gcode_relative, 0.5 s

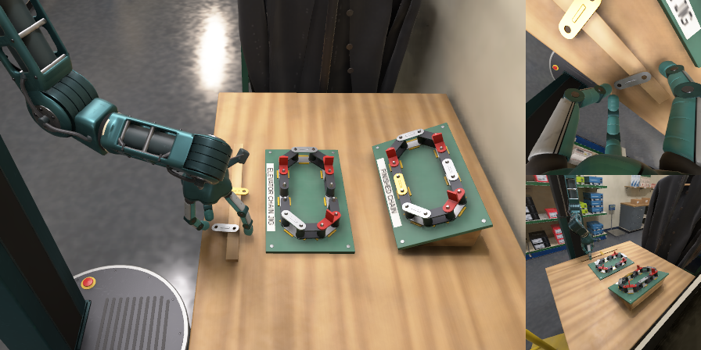R 380 -74 25, -1 0 -100, 19 -98 0, 53, tips 0 -12 152, 69 40 153, -11 6 152. Base. Camera 453 -681 752, 4 71 -70, 100 -5 1

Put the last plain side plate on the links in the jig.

G91 G1 X0.2 Y-0.2 Z-8.5 A0.0 B0.0 C0.0 S53.3
